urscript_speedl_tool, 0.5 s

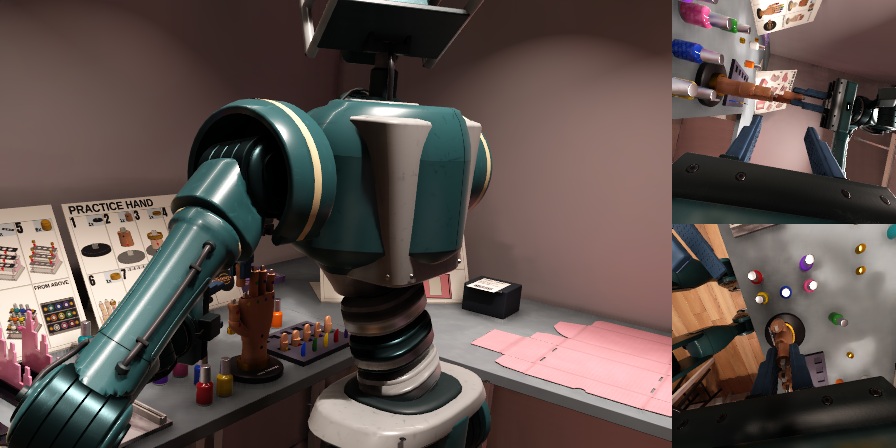R -152 318 1182, 0 100 0, -80 0 60, 15. L -172 344 1046, 26 0 97, 0 -100 0, 56. Base. Camera 527, 1 18 98, 100 -7 0

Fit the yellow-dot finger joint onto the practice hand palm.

speedl(in_tool([-0.005, -0.010, 0.012, 0.00, 0.00, 0.00]), a=5) # right
rq_move(237) # right
speedl(in_tool([0.000, 0.000, 0.000, 0.00, 0.00, 0.00]), a=5) # left
rq_move(125) # left
set_base([0.000, 0.000, 0.000])
